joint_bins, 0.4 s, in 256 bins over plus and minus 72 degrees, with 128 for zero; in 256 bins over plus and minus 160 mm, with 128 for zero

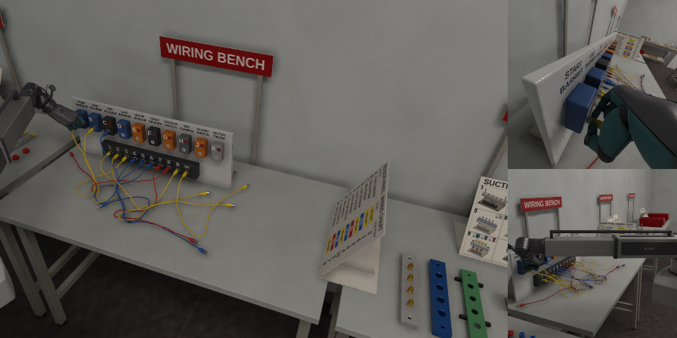R joints -44 91 286 -43 -90 125, 719 457 168, 39 12 -91, 29 -96 0, 0, tips 15 37 104, 19 58 104, 7 33 70, -8 28 64, -18 31 57. Torso joints 680. Base. Camera -71 -984 1047, 68 44 -58, 58 -81 6

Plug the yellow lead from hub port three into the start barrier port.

127 128 119 128 127 128 0 128 125 131 127 131 131 128 128 128 128 128 128 128 128 128 128 128 128 128
